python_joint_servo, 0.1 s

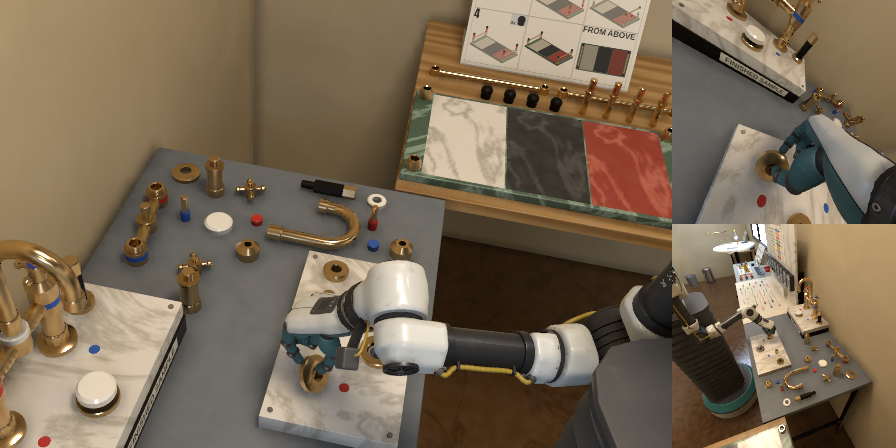R joints -3 7 106 -13 -72 33, 417 -316 77, -1 -1 -100, 86 -51 -1, 11, tips 16 27 123, 16 63 124, 6 43 68, -10 41 61, -21 40 55. Torso joints 453. Base. Camera 504 299 938, -12 -72 -69, -99 9 8
arm.servo_j([-0.051, 0.118, 1.846, -0.233, -1.256, 0.577])
arm.gripper.move(0.011)
arm.move_thumb(0.016, 0.027, 0.123)
arm.move_index(0.016, 0.063, 0.124)
arm.move_middle(0.006, 0.043, 0.068)
arm.move_ring(-0.010, 0.041, 0.061)
arm.move_little(-0.021, 0.040, 0.055)
torso.move(0.453)
base.move(0.000, 0.000, 0.000)

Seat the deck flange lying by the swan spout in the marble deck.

arm.gripper.move(0.019)
arm.move_thumb(0.015, 0.023, 0.124)
arm.move_index(0.015, 0.071, 0.126)
arm.move_middle(0.006, 0.044, 0.074)
arm.move_ring(-0.010, 0.040, 0.066)
arm.move_little(-0.021, 0.039, 0.059)
